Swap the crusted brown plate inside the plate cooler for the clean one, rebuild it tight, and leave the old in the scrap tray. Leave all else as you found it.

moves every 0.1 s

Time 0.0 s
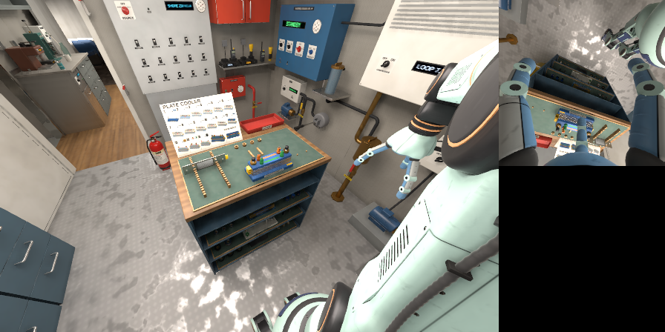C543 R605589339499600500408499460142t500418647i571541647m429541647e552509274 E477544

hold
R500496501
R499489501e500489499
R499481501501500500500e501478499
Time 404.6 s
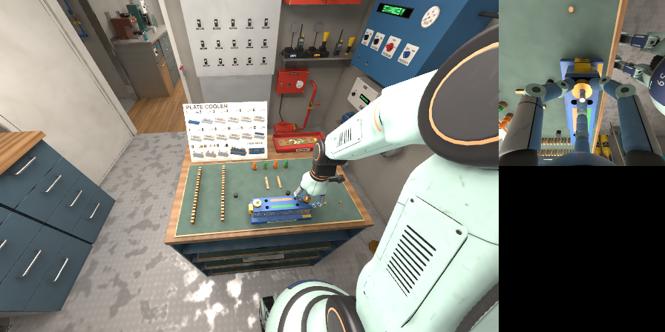C548 R557641334500600499452499413025t500480645i518511646m483510646e554512280 E495549

R500499500500553500500
R500500500501557500500t500523488i469482479m528483480
R500500500500559499500t500526486i466481475m532481476
R500499500500560500500t500528483i464479471m534480472
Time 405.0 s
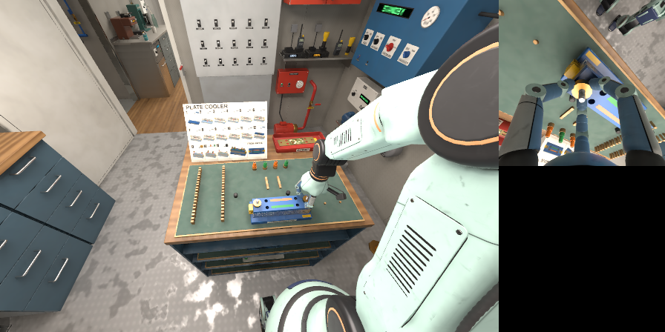C548 R557641334500600499402500480024t500480646i518510646m483510646e554512280 E495549

R500499500500559500500
R500499500500559500500
R500499500500558500500
R500499500500559500500
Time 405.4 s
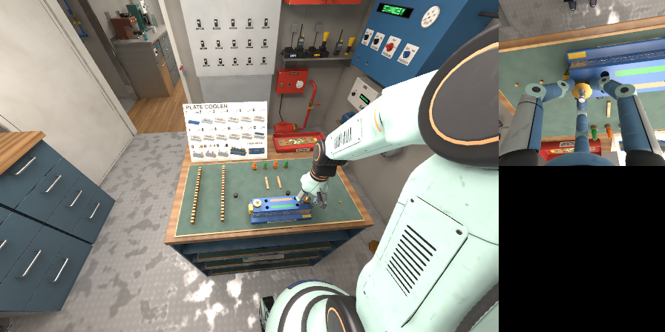C548 R557641334500600499423500564024t500480645i518510646m483510646e554512280 E495549

R499499500500559500500
R499499500500559500500
R499499500500559500500
R499499500500559500500
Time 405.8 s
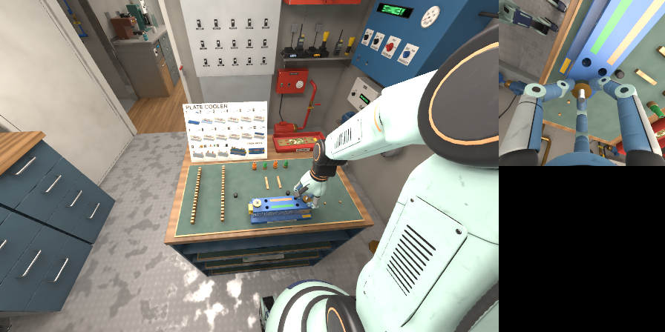C548 R557642334500600499500501600024t500480645i518510646m483510646e554513280 E495549

R499499500500559500500
R499499500500559500500
R499499500500559500500
R499499500501559500500
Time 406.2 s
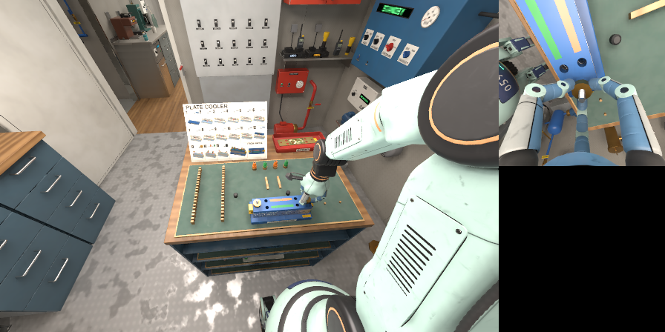C548 R557642334500600499578501563024t500480645i518510646m483510646e554513280 E495549

R499499501501559499500
R499499501500559500500
R499499501500558500500
R500499501500559500500
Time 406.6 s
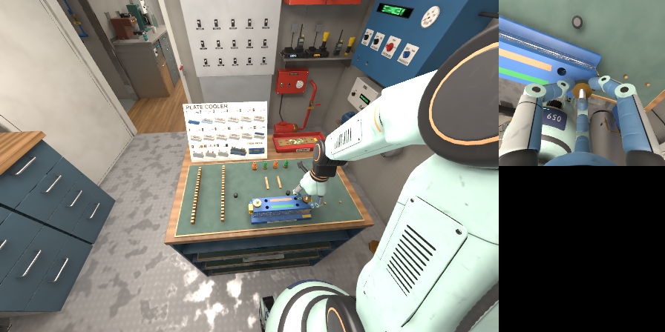C548 R557642334500600499600500491024t500480645i519509646m484511646e554512280 E495549

R500499501500560500500
R500500501501559500500
R500499501501546499500i463482472m532477472
R500499501500522500500
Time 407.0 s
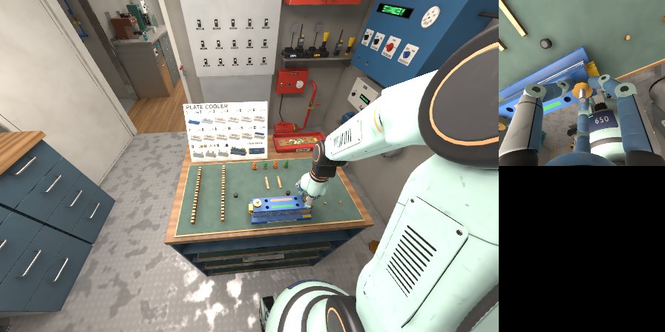C548 R557642334500600499562499421024t500480645i520508646m486512645e554512280 E495549

Ri461484472m530476473
R501499501500501500500
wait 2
Rt500515493i478491489m517486489
Rt500499500i499500500m501500500
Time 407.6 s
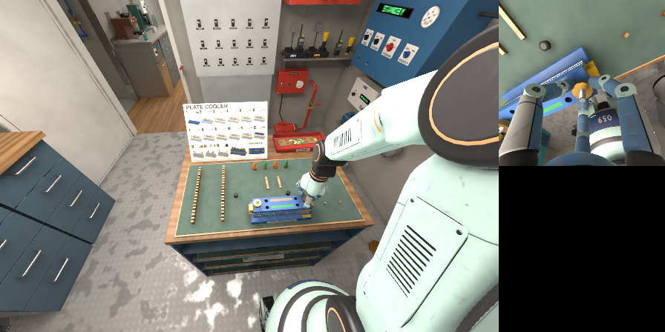C548 R557642334500600499558499418025t500480645i520508646m485512645e554512280 E495549

Rt500498500i501501500m498501500
Rt500496500i503502500m497502500
Rt500494500i505504500m493503500
Rt500493501i505505500m491502500
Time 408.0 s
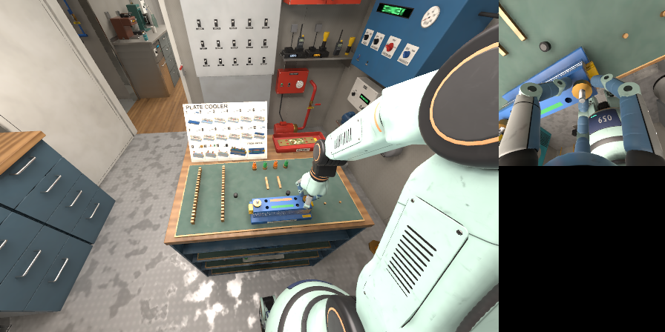C548 R557641334500600499557499418037t500473646i525511647m480515646e554512280 E495549

Rt500496501i503504500m493501500
Ri501502500
Rm499499500
Ri499501500
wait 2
R500493500t500505500i496497500m504498500
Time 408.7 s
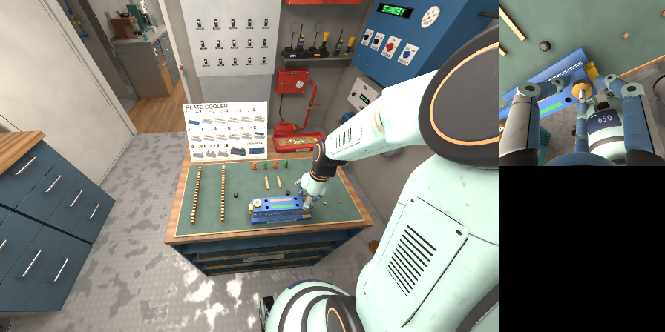C548 R557641334500600499557499418043t500471647i526515647m474515646e554512280 E495549

R500485500
R500481500t500505500i496497500
R500481502500498500500t500504500i496498500m504498500
R496484511500488500500t500501500i498499500m501499500
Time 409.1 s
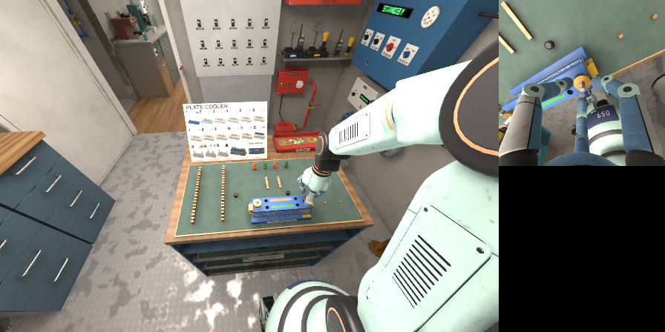C548 R557634335500600500558500419032t500477647i521512647m478513646e554510274 E495549

R492488521500475500500t500507497i491495496m508495497
R489494530499464500500t500503499i496498498m503498499
R488498535499457500500t500508497i490494495m509495496
R487501537500455500500t500500501i499500500m501500500
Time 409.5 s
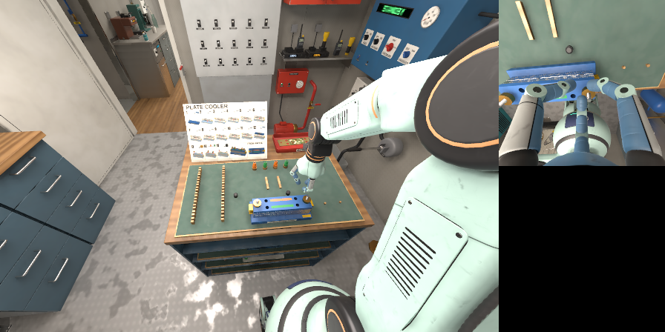C548 R554631344500600499586499450021t500481645i515509644m483510645e552513281 E495549

R486501537501455500500t500496502i505503503m497502502
R486500536501455500500
R487500537500454500500
R487501537500455500500
